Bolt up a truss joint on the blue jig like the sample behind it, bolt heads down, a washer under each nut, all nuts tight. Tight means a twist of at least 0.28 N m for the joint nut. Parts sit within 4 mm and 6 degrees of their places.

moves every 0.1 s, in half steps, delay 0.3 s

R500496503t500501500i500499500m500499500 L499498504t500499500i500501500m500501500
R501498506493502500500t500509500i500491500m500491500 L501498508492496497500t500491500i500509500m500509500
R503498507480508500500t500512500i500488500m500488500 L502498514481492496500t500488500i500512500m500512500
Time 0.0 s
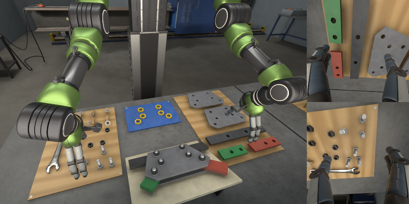C539 R445611317500600500528500404126t500425646i512574647m488574647e452524381 L596611353500600500472500596126t500575645i512426647m488426647e578522413

R503498512470512501500t500511499i500489499m500489499 L505498521470488493500t500489500i500511500m500511500
R504494515464520499500t500510499i500490499m500490499 L506494529463484490500t500489500i500511500m500511500
R505492521465526497500t500511500i500489500m500489500 L508492533461480489500t500489500i500511500m500511500
R506490519470536493500t500512500i500488500m500488500 L514492542467470494500t500489500i500511500m500511500
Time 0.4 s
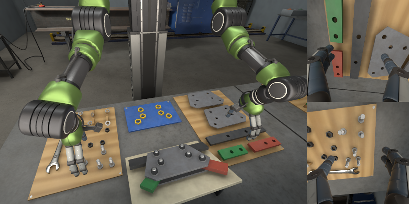C539 R445612317500600495526495404110t500435646i512563647m488563647e452527384 L596612353501600495470506595112t500565646i512436647m488436647e578526417

R507490517476542492500t500512500i500488500m500488500 L521492547476460500500t500489500i500511500m500511500
R508490516483548490500t500512500i500488500m500488500 L525494550483454503500t500489500i500511500m500511500
R507492517488550489500t500512500i500488500m500488500 L527494551488450506500t500489500i500511500m500511500
R507492517492550487500t500512500i500488500m500488500 L529492553491450509500t500499500i500500499m500500499
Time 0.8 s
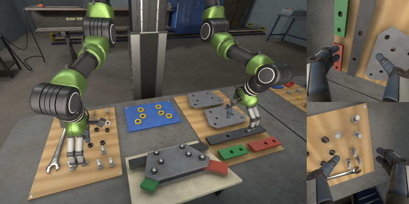C539 R446610319499597477511477403083t500449645i512550647m488550647e452538399 L598610358508597476459525588085t500552646i512449647m488449647e574539435

R506492519495550487500t500512500i500488500m500488500 L529490555493450510500t500486498i500511499m500511499
R509490519498550486500t500512500i500488500m500488500 L528490557496450509500t500496500i500504500m500504500
R509490519501550486500t500512500i500488500m500488500 L526492556497448510500t500496500i500505500m500505500
R510490517505550486500t500507498i500495499m500495499 L528492554501448513500
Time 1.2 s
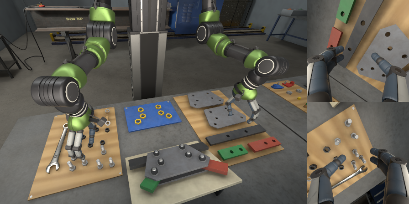C539 R447609322498596471480471407051t500465646i512534647m488534647e451542408 L603609367512595472434529570064t500540646i512459646m488459646e573545449

R507490517508550486500t500522492i500483495m500483495 L529490553502448511500
R507490515511550485500t500505499i500496499m500496499 L528492554503450512500
R507490515512548487500t500517494i500486496m500486496 L526492553503450512500
R507490515515548486500t500491504i500505503m500505503 L525494555505450513500
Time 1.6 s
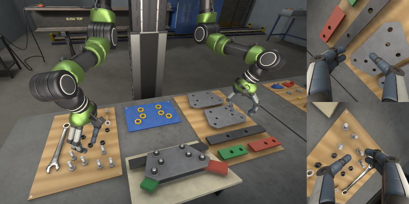C539 R448608324497596472456474414029t500477644i512524646m488524646e450543410 L607608374514596475418525551056t500537646i512464646m488464646e572547455

R507490515517548487500 L526492553507450515500
R507490515517548490500 L526492553508450513500
R508492513517548490500 L527492551509450514500
R507492515519548491500i500501500m500501500 L527490551509452514500
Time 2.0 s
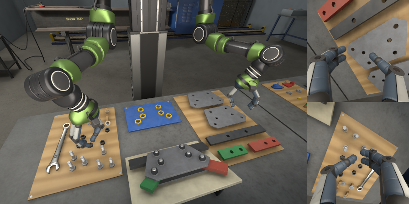C539 R449607326497598480433483428013t500485643i512516645m488516645e449543411 L611607383513597481405518526055t500537646i512464646m488464646e572548460

R507492515519550491500 L527490551511452515500
R507492515517550493500 L526490553511452515500
R509492514516550494500 L526490553512452514500
R508490516512550497500 L524492552512450514500
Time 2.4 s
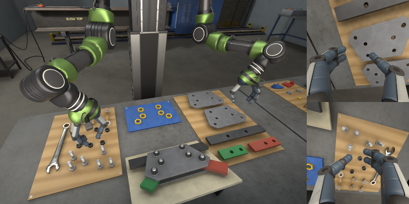C539 R451606328498600490415493447026t500478645i512521647m488521647e449543410 L615606391510599489400510500055t500537646i512464646m488464646e572549463

R508490516507550497500 L525492550511450513500
R508490516503552500500 L527492551507450510500
R508492516501548498500 L528492554504450505500
R505494511500534500500 L528492554502448501500
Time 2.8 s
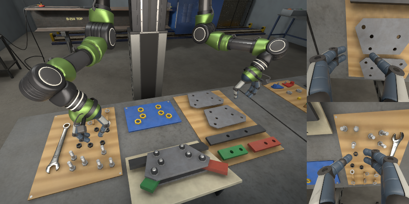C539 R452604330500600499404499472026t500478645i512521647m488521647e448543411 L619605399503600497403503474055t500537646i512464646m488464646e572549465

L526494553500448500500
R500496503500508500500 L526492553500448500500
R500498503 L526492553500448500500
L525490555501448498500
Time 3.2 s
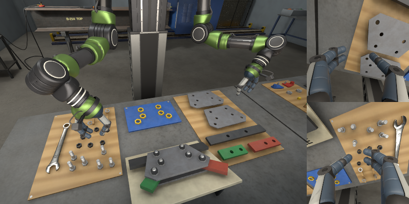C539 R453603332500600500400500496026t500478645i512521647m488521647e449546417 L624604408500600500416500445055t500537646i512464646m488464646e570550470

L525490558501448498500
L525490558501448498500
L527490559500448500500
L528490557500448500500
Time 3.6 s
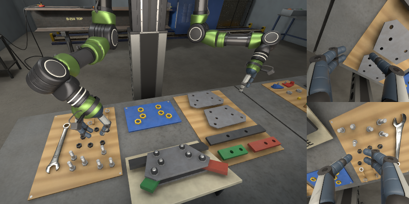C539 R453603332500600501400500498026t500478645i512521647m488521647e449546417 L628602416500600500433500426055t500537646i512464646m488464646e567550473

L524492552500450500500
L518494537501464498500
hold
hold
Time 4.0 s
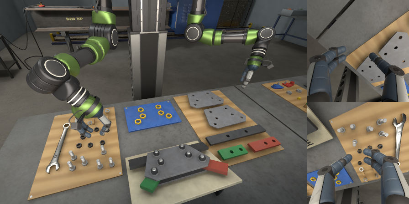C539 R453603333500600500400500498026t500478645i512521647m488521647e449546417 L632601426500600500459500409055t500537646i512464646m488464646e561551477

L499500504500498500500
hold
hold
hold
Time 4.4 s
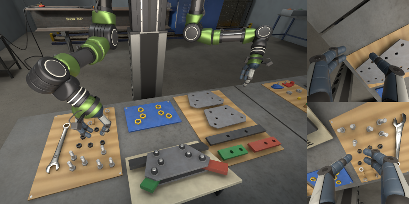C539 R453603332500600500400500498026t500478645i512521647m488521647e449546417 L634601428500600501467501405055t500537646i512464646m488464646e560551478

hold
hold
R498498503 L500498503
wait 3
R506520502
R512540501498498499500
R514558501
R513564499
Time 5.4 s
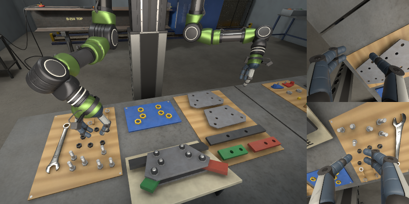C539 R453603333500600500400500498026t500478645i512521647m488521647e449546417 L634600428500600501467501405055t500537646i512464646m488464646e560551478

R510566500
R506562499
R502556501
R500546503
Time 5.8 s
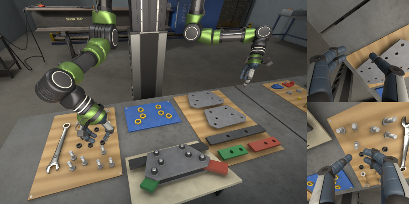C539 R455614332500600500400500497026t500478645i512521647m488521647e449545416 L634600428500600501467501405055t500537646i512464646m488464646e560551478

R500532503
hold
hold
hold
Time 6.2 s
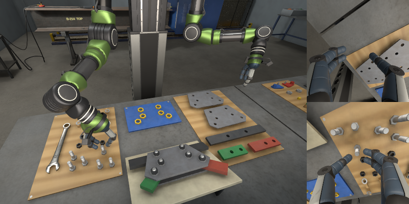C539 R456622332500600500400500497026t500478645i512521647m488521647e449545415 L634600428500600501467501405055t500537646i512464646m488464646e560551478

hold
Rt500504500i500495500m500495500
hold
Rt500505500i500495500m500495500
Rt500505500i500495500m500495500
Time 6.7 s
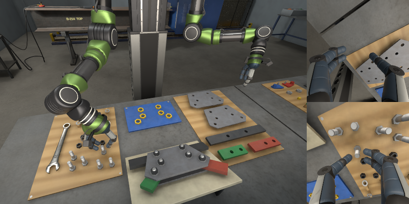C539 R456623332500600500400500497024t500478645i512520647m488520647e449545415 L634600428500600501467501405055t500537646i512464646m488464646e560551478

Rt500505500i500495500m500495500
Rt500505500i500495500m500495500
Rt500505500i500494500m500494500
Rt500505500i500494500m500494500
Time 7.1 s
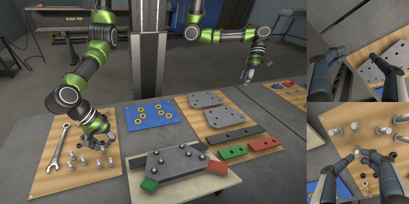C539 R456623332500600500400500497012t500485645i512514647m488514647e449545415 L634600428500600501467501405055t500537646i512464646m488464646e560551478

Rt500500501i500499500m500494500
Rt500502499i500497498m500499499
Rt500505497i500494497m500498498
Rt500506497m500498498
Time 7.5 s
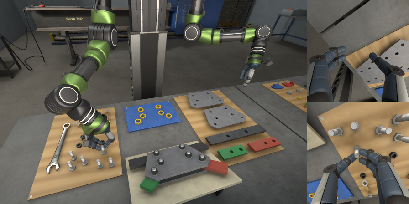C539 R456622332500600500400500497003t500488646i512511648m488507647e449545415 L634600428500600501467501405055t500537646i512464646m488464646e560551478

R499498502i500494498
hold
hold
hold
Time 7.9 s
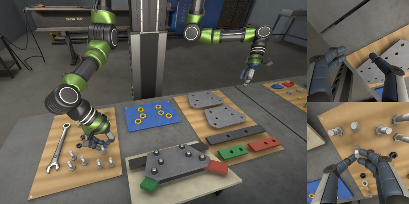C539 R456623332500600500400500497001t500490645i512510647m488505645e449545415 L634600428500600501467501405055t500537646i512464646m488464646e560551478

R499496502
R500486503
R500470503
R502446501
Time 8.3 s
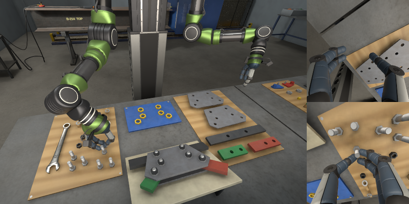C539 R456622332500600500400500497001t500490645i512511647m488505645e449545415 L634600428500600501467501405055t500537646i512464646m488464646e560551478

R505426506
R522420524
R545430547499500502500
R568452573
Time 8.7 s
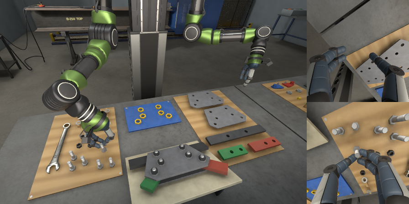C539 R456617332500600500400500497001t500490645i512511647m488505645e449545416 L634600428500600501467501405055t500537646i512464646m488464646e560551478

R582474588498502503500
R593488597
R598494597498502503500
R599494598
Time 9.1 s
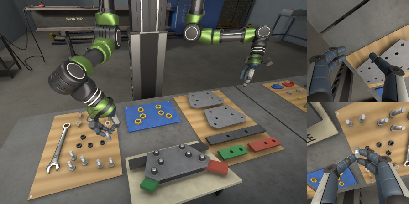C539 R465607341499600499400499497001t500490645i512511647m488505645e452549428 L634600428500600501467501405055t500537646i512464646m488464646e560551478

R598494600498502503500
R598496600
R598498600497502500500t500503499i500493497
R597500602497502500500
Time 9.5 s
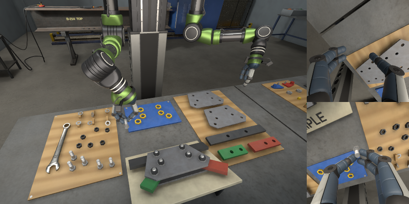C539 R479606355497600498400497498001t500490645i512511647m488505645e454550440 L634600428500600501467501405055t500537646i512464646m488464646e560551478

R596502603497502500500
R594502602498502503500
R591502600
R588510593499502502500
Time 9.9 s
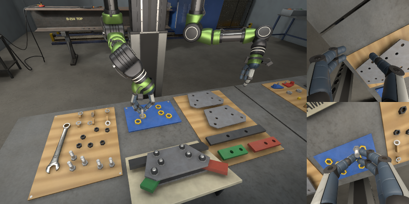C539 R494606370495600496400495499001t500490645i512510647m488505645e452550453 L634601428500600501467501405055t500537646i512464646m488464646e560551478

R581524583497502500500
R560546563
R538560542
R518550523
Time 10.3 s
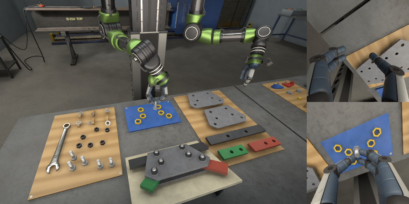C539 R509607385493600495400493500001t500490645i512510647m488505645e446550458 L634601428500600501467501405055t500537646i512464646m488464646e560551478

R506530512
hold
hold
R499500502
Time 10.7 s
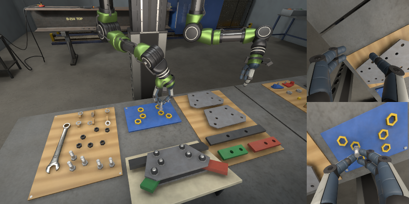C539 R516616392493600494400493501001t500490645i512510647m488505645e443549458 L634601428500600501467501405055t500537646i512464646m488464646e560551478

hold
hold
hold
R500500497503516500500
R500500493504530498500
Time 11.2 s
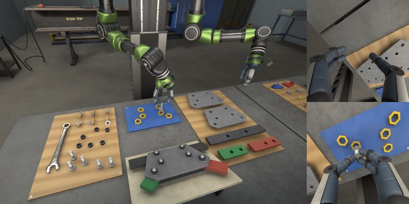C539 R516616392493600495400493501001t500490645i512510647m488505645e443549458 L634601428500600501467501405055t500537646i512464646m488464646e560551478

R503502490507542497500
R503502490507544497500
R501502491504534498500
hold
hold
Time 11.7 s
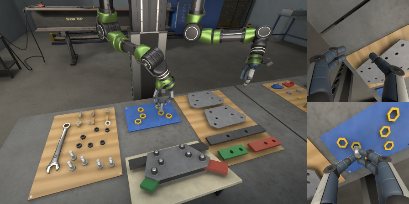C539 R516616391493600498401494516001t500490645i512510647m488505645e444550457 L634601428500600501467501405055t500537646i512464646m488464646e560551478

R499498502
hold
hold
R496502502500492497500
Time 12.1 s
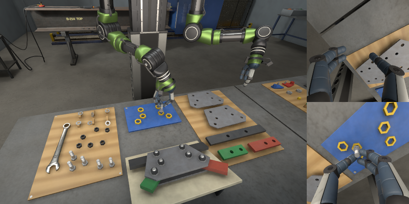C539 R516617390494600500404494527001t500490645i512510647m488505645e444550457 L634601428500600501467501405055t500537646i512464646m488464646e560551478

R493506503500486497500
R493508503
R496508502
R496506502500494500500
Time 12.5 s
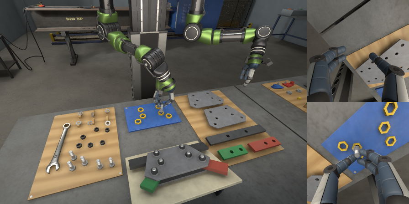C539 R516617390494600500403494525001t500490645i512510647m488505645e444550457 L634601428500600501467501405055t500537646i512464646m488464646e560551478

R499504502500494500500
R500502503500500500500
R502502504500506500500
R499502504498502499500
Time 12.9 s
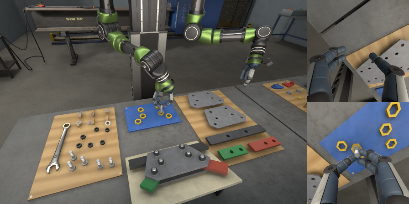C539 R516618390495600500402495520001t500490645i512510647m488505645e444550457 L634601428500600501467501405055t500537646i512464646m488464646e560551478

R496502505498496499500
R496504502
R497504500500500500500
R500506500
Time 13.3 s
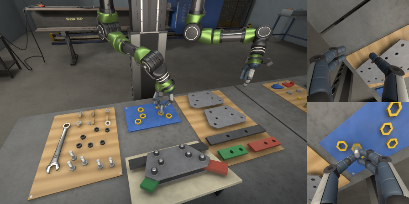C539 R516619391495600500402495521001t500490645i512510647m488505645e444550457 L634601428500600501467501405055t500537646i512464646m488464646e560551478

hold
R500504500
hold
hold
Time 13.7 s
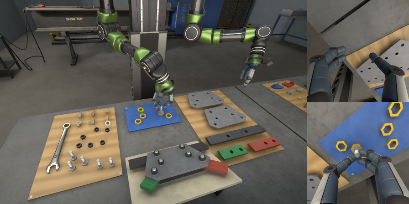C539 R516620390495600500402495520001t500490645i512510647m488505645e444550457 L634601428500600501467501405055t500537646i512464646m488464646e560551478

hold
hold
Rt500502500i500496499
Rt500499500i500499500
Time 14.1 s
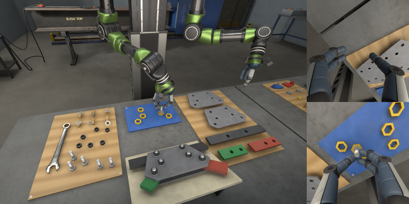C539 R516620390495600500402495521000t500490645i512510647m488505645e444550457 L634601428500600501467501405055t500537646i512464646m488464646e560551478

Rt500499500i500502500m500502500
Rt500497499i500503499m500503500
Rt500496500i500504500m500505500
Rt500492500i500508500m500511501
Rt500492500i500508500m500513501
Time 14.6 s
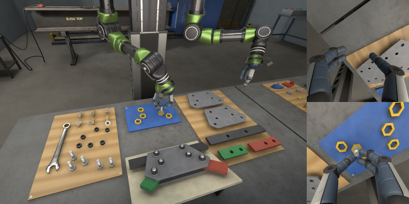C539 R516620390495600500402495521002t500489645i512511647m488505645e444550457 L634601428500600501467501405055t500537646i512464646m488464646e560551478

hold
Rt500496501m500506501
hold
R497478500
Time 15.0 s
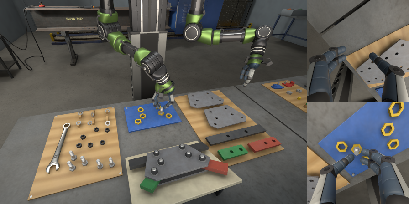C539 R516620390495600500402495521020t500480645i512519647m488517646e444550457 L634601428500600501467501405055t500537646i512464646m488464646e560551478

R496442499
R478424486500498500500m500501500
R447430467500496500500
R416452445501494498500
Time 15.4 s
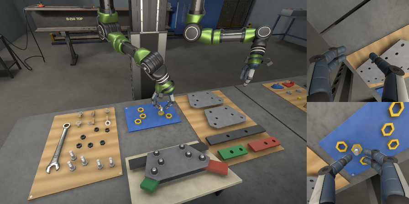C539 R516620390495600500402495521026t500478646i512521647m488520646e444550457 L634601428500600501467501405055t500537646i512464646m488464646e560551478

R397472428501492498500
R386486418500492497500
R384492414498490499500
R384498414498490499500
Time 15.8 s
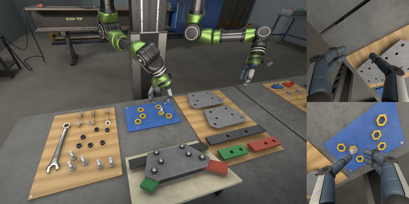C539 R508609384496600500402496519026t500477646i512521647m488521646e446549460 L634601428500600501467501405055t500537646i512464646m488464646e560551478

R383500416500490500500
R381500415500492500500
R383500413500492500500
R383500413500492500500
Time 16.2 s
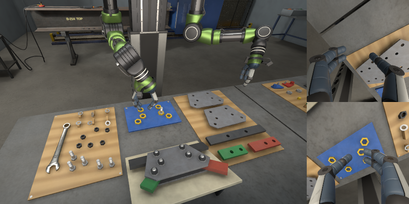C539 R490608371497600499401497514026t500477646i512521647m488521646e452550456 L634601428500600501467501405055t500537646i512464646m488464646e560551478

R384500414500490500500
R383498416500490500500
R383498416501490498500
R383498416501492498500
